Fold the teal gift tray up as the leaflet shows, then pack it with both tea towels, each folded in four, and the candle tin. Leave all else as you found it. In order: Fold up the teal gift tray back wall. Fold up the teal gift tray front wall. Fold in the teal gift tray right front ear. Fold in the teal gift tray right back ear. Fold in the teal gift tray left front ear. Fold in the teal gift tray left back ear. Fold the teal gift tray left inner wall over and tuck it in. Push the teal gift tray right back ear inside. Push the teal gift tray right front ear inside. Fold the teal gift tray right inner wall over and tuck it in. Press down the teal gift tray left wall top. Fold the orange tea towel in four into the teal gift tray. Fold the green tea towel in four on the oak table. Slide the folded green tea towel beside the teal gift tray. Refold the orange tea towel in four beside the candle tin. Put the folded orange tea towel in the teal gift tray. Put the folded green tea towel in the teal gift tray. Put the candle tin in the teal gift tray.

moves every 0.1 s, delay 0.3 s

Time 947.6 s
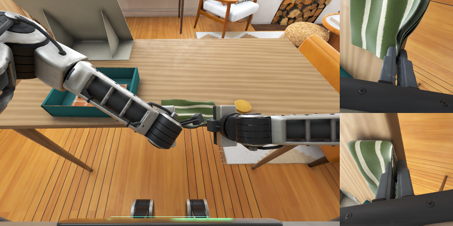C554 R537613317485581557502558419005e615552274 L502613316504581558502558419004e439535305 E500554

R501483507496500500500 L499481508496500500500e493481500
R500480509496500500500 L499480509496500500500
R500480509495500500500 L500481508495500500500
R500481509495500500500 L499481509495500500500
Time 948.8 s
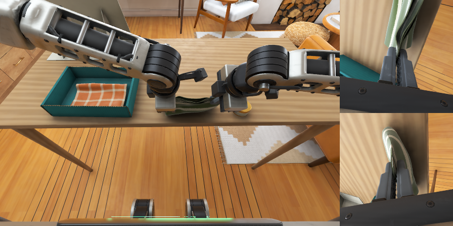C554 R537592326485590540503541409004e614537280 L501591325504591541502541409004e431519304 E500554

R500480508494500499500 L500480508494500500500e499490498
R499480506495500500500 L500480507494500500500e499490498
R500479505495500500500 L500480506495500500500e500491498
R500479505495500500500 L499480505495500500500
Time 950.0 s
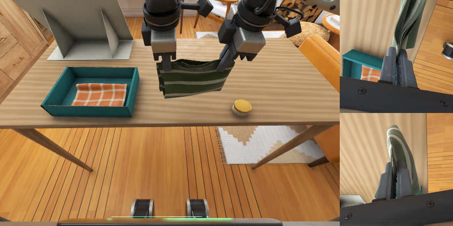C554 R537566333485597517503518402004e607525288 L501566333505598518502518402004e429509301 E500554

hold
hold
hold
hold
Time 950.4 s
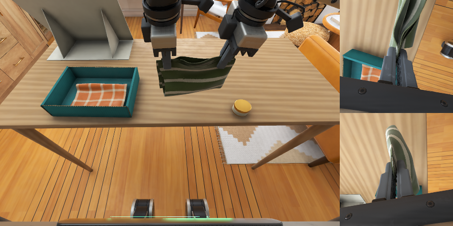C554 R537565334486598517503517402004e606524288 L501565333505598517502517402004e430509301 E500554

hold
hold
B501500501
B505500510
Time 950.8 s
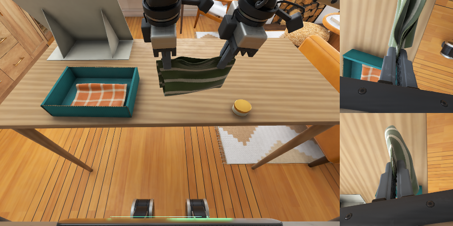C554 R537565334486598517503518402004e606524288 L501565333505598517502517402004e430509301 E500554

B512500526
L498500501 B520501543
B527501555
B530502562
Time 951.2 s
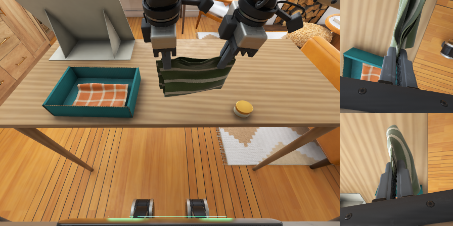C554 R537565334486597517503518402004e607524287 L501565333505598518502517402004e430509302 E500554

R499500500 L499501500500499500500 B530502563
L499500500 B528502557
B522501546
R501500500 B514500530
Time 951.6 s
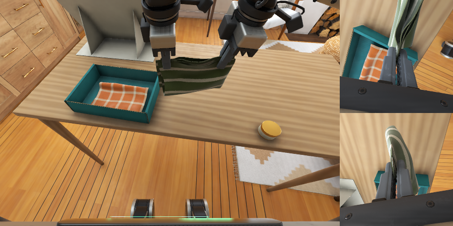C554 R537565334486598517503517402004e608524284 L501565333505598517502517402004e431509301 E500554

R502499499 B506500513
R502499498 L502499498
hold
hold
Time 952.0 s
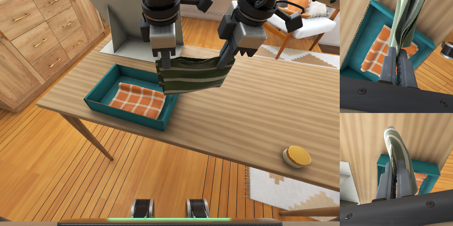C554 R537565334486598517503517402004e606524288 L501565333505598517503517402004e430509301 E500554

hold
hold
hold
E503500
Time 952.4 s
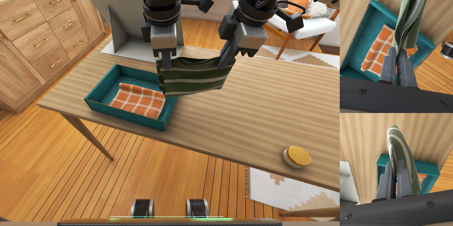C554 R537565333486598517503517402004e606524288 L501565333505598518503518402004e430509301 E500554

E520498
E545496
E565494
E564494
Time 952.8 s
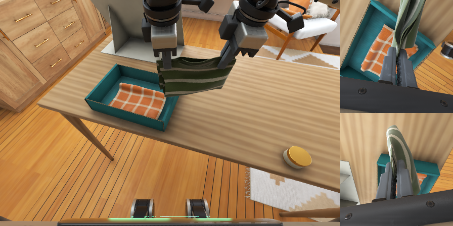C554 R538565333486598517502517402004e607524287 L502565333505598518502518402004e430509302 E500554

E544495
hold
hold
hold
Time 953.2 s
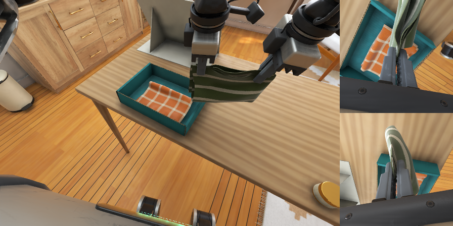C553 R562566321490598520478517404004e618525260 L527565330509598516478517404004e450509317 E514553

hold
hold
hold
hold
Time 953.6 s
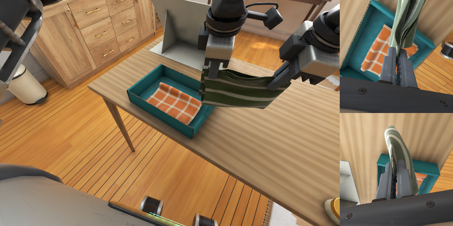C552 R567566318491598520474517405004e619525254 L532566329510598515474517405004e454509319 E517553

R490501508500503500500 L491500511501503500500
R479501516501505499500 L482501523501505500500
R473502520501506499500 L477502528501506499500
R475501520501507499500 L478501527501507499500
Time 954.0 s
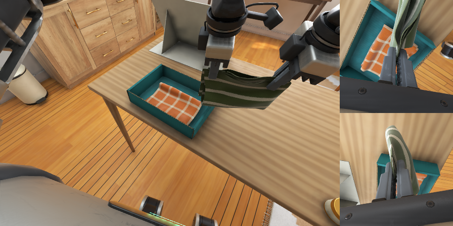C552 R566566318491598520473517405004e619525255 L531566329510598516473518405004e454509319 E517553

R476501519502507500500 L479501526501507500500
R476501519502506500500 L479502527501506500500
R475502520501506500500 L479502527502506499500
R475502520501506499500 L479501526502507499500e483502498
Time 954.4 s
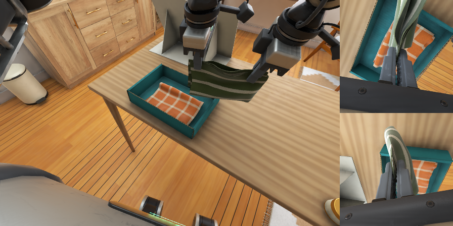C552 R555566327495597522464519409004e611524265 L522566341512598516464519409004e445512320 E517553

R475501519502507499500 L479501526501507500500
R476501519502507500500 L479502526501506500500
R476501520502506500500 L479503526501506500500
R476501519501506499500 L479501527502507499500
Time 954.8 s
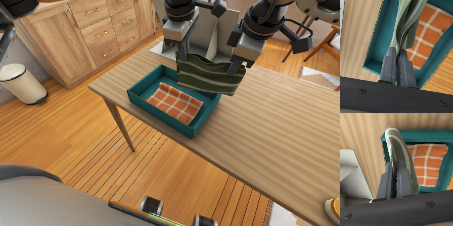C552 R545567335498597524456521413004e601524274 L513567352515597517455522413004e437515319 E517553

R475501519501507499500 L478500527502507499500
R477501518502507500500 L479501524502506500500
R486501511 L487501515501504500500
hold
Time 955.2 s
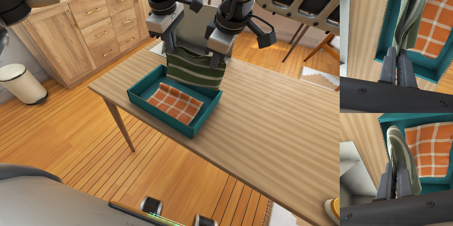C552 R534568344501597526448523418004e589523281 L504568364517597517447524419004e432517319 E517553

hold
hold
R500500500
hold
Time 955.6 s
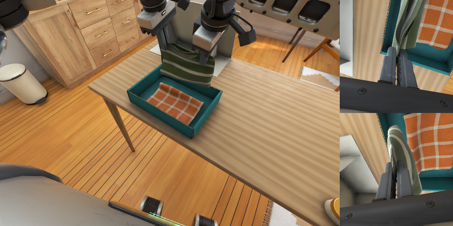C552 R529568348502596527444524421004e581523285 L499568369519597517443524421004e430519318 E517553

hold
hold
hold
hold
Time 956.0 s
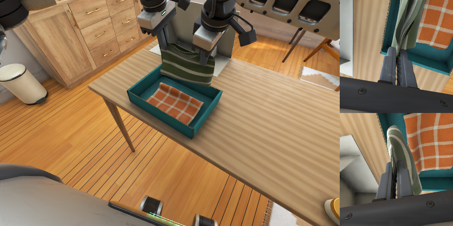C552 R529568348502596527444524421004e581523285 L499568369518597517443524421004e430519318 E517553

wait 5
R501506501500500499500 L500506501
R502512502501500499500 L501513503501500500500
R502516502 L502516503502500499500
R502516501501501499500 L502515502e499504500
R501515502 L501515502501500499500e499504500
R502514503502500499500 L501514503502500499500e500506501
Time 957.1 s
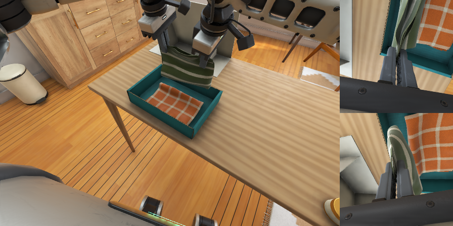C552 R529572348503596528444525421004e581524285 L500572370519597518443525422004e430520319 E517553

R504513506503500498500 L503513506503500498500e499506500
R507512508504500497500 L506512508504500497500
R507511509505500496500 L508511510505500497500
R507510509505500496500 L507510510505500497500
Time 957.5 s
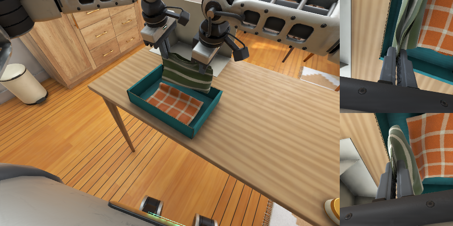C552 R530578350505595531444528422004e582527285 L501578371521596520444528422004e430522319 E517553

R506509507504500497500 L505509508504500497500
R504508505503500498500 L503508505504500498500
R503508504503500498500 L503508504503500498500
R503508503503500498500 L502508504503500498500
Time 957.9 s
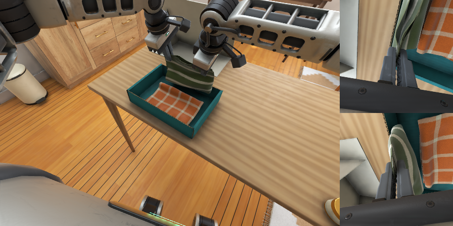C552 R533582353509592537446536424004e581529285 L503582375525593526446536424004e431525319 E517553

R500509500 L500508501
R498509497501501499500 L498509497502500499500
R497508495501500499500 L496509495
R497508494501500499500 L495508495
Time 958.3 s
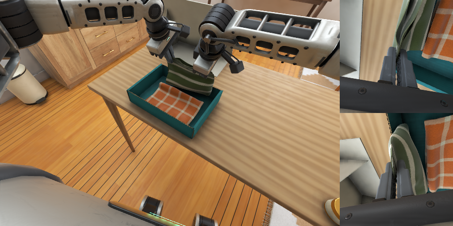C552 R534586355512591540447540425004e582530285 L505586376528591530447541426004e430527319 E517553

R496508494501500499500 L495508494501500500500
R495508492501500499500 L494509493502500499500
R494508491502500499500 L493509492
R494508491 L493508491501500499500
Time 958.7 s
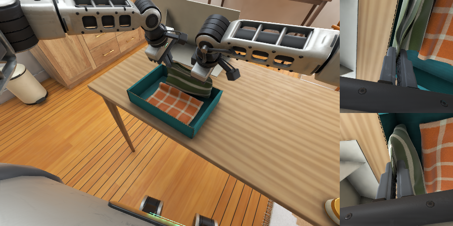C552 R533590353513590542447542426004e582532285 L503589374529591531447542426004e428529319 E517553

R495509492501501499500 L494508492
R494509492501501498500 L494509492502500499500
R494509491 L493509491
R493508490501500499500 L492508490
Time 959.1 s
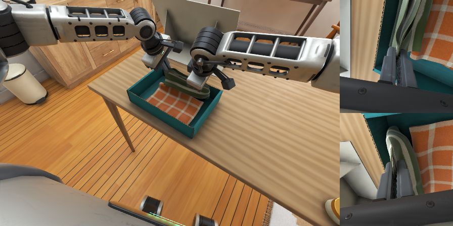C552 R530593349514589544448544427004e582534285 L500593371530589533448544427004e423531317 E517553

R494508490 L493508491e492500496
R494508490 L493508491501500500500e492500496
R493508490 L493509491e490501495
R493509490501500499500 L493509491e490502495
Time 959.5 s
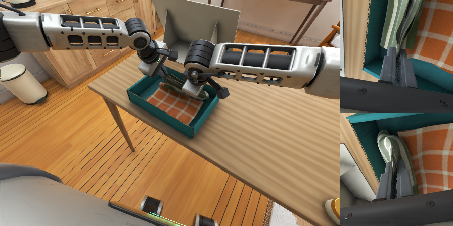C552 R527597345515588545448546428004e580536285 L498597367531589534448546428004e419532315 E517553

R493507491 L493507492
R494507491 L494507492
R495508491 L494508491
R495508491 L493508491
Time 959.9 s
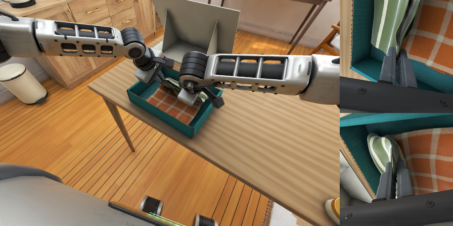C552 R524601341516587546449547428004e579537285 L495600363531588535448547428004e415532313 E517553

R494507491 L493508491
R493507491 L493507491
R493508491 L493507491
R493507491 L494507491
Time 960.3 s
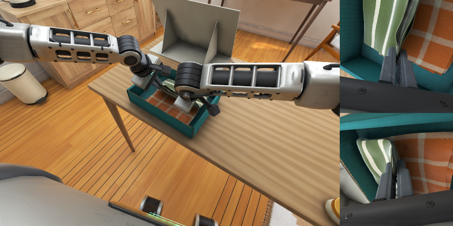C552 R522604337516587546449547428004e578539285 L492604359531588535448547428004e412534311 E517553

R494507491 L494507491
R494506491 L494506492
R496504494 L496504495
hold
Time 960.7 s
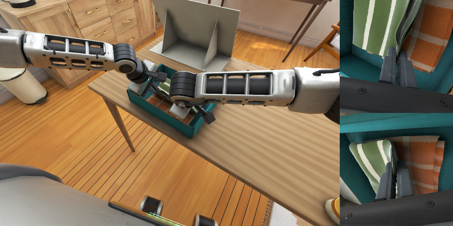C552 R519607334516587546449547428004e576541285 L489607355531588535448547428004e409535309 E517553

hold
hold
hold
R500500500500500500514 L500499500500500499515
R500500500500500500510 L500500500500500499510
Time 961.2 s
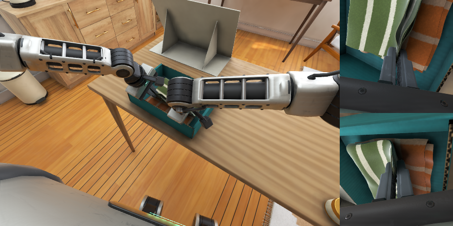C552 R517608332516587546449547428004e575542285 L488608353531588535448546428004e408536308 E517553

L500500500
hold
hold
hold
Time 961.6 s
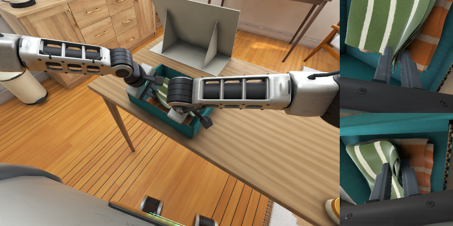C552 R518608332516587546449547428014e576542285 L488608353532588535449547428014e407536308 E517553

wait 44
R500500500500500500511 L500500500500500500511
R500499500
R499496498 L498497498
R496492495499500501500 L496492494499500501500
R494488492497500502500 L494487492498500502500
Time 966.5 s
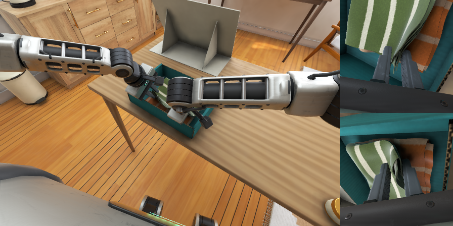C552 R517608332516587546449547428025e576542285 L488608353532588535449547428025e407536308 E517553

R494484491497500502500e501490501 L494483492497500502500
R495479491496500503505e502488501 L494479492495500503505
R494474492494500505500e505488500 L494475491494500505500
R495470492491500506510e506485500 L494471492492500506510
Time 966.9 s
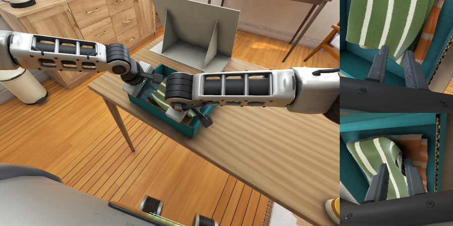C552 R516604329514589543448544427025e576541286 L486604350530589533448545427025e406534307 E517553

R495464493490500507500e505485500 L495465494490500507500
R496470495491500506500 L497470496491500506500
R499485498 L499485498
L500497499
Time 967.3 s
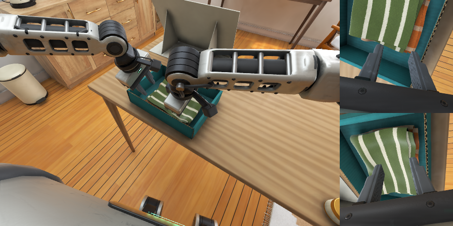C552 R513593326507594534445532423040e578535286 L483593347523594524445533423040e405529306 E517553

hold
L500500500
R504500498499500500505 L497499501500500501504
R511498493498500500500 L492496500499500501500
R521495486496499500500 L486492500498499501500
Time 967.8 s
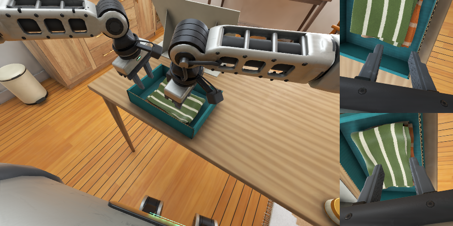C552 R513587325504596529444525421040e579533285 L483587346520596518444526422040e406525307 E517553

R529492480494498499500 L480489500498499502500
R535492477493498499507 L476487501498498503503
R536492476492499499500 L476487500498498503500
R537492475492499499506 L476487500498499503500
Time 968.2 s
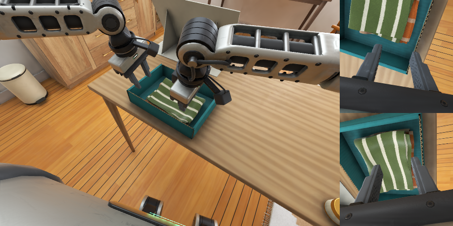C552 R518586321503597526444523420045e584532284 L479585346518597517444524421044e404525306 E517553

R536491476492498499500 L476487500498499503500
R536492476493498499504 L476487500498498503505
R536495475494499500500 L477487500498498503500e491494490
R536498475496500500505 L476488500497499503503
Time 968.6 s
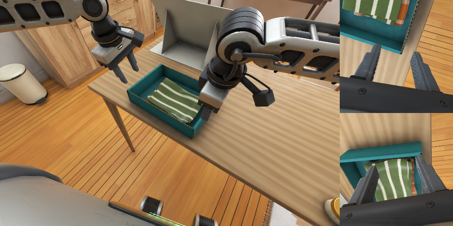C552 R533582311504599515446515417058e598531276 L469579346514598514445520419047e399524301 E517553

R535501475497500500500 L476488500497499503500
R535502474498500501504 L476488500498498502503
R536503474498500501500 L476487499498498503500
R536502474498500501504 L478488499498498503500
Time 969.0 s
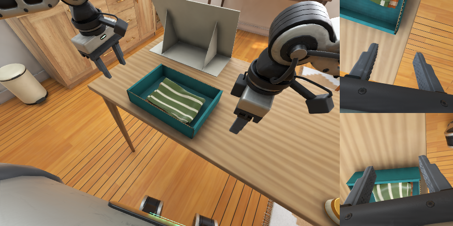C552 R549579300504600507448508415067e611530265 L458573346509599511446515417055e395522297 E517553

R535502474 L483491501
R535501475498500500505 L490495501499500501500
R535501475498500500500 L496498500
R535501475498500501504 L499499500500500501504
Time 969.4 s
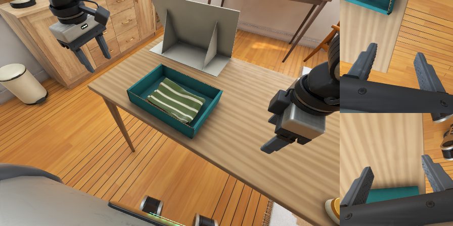C552 R564580289502600505448505415075e623531247 L448568346506600508448510415058e392522293 E517553

R534502474498500501500
R534503475498500500504 L500500500500500500497
R535503475498500500500
R534506476
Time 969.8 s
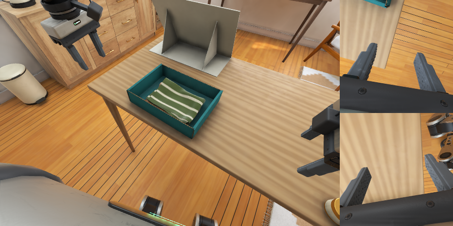C552 R579581278501600503448503415084e630531226 L446567346504600507448509415063e391522292 E517553

R533511477
R533515477499500500500
R532517478
R528517481500500500505
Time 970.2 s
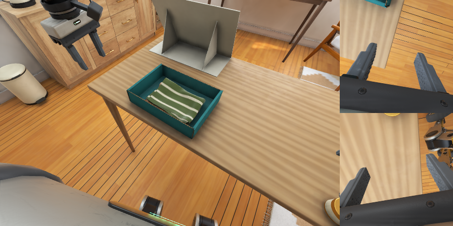C552 R594582267500600501448501415088e630530204 L446567346505600507448509415060e391522292 E517553

R521514485
R513508491500500500497
R506503497
hold
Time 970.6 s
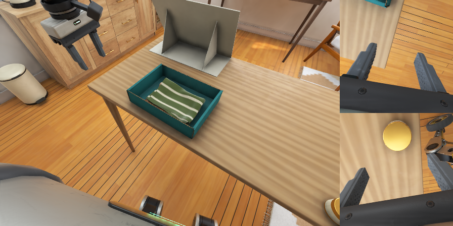C552 R608590258500600500448500414093e626528188 L446567346505600507448509415060e391522292 E517553

R500500500
hold
hold
hold
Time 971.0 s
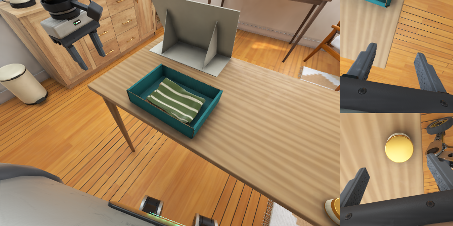C552 R611592255500600500448500414090e625527185 L446567346504600507448509415060e391522292 E517553

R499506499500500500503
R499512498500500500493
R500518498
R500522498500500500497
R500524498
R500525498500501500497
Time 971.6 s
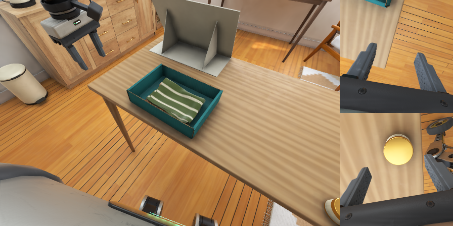C552 R611595255500600500448500414083e625527185 L446567346504600507448509415060e391522292 E517553

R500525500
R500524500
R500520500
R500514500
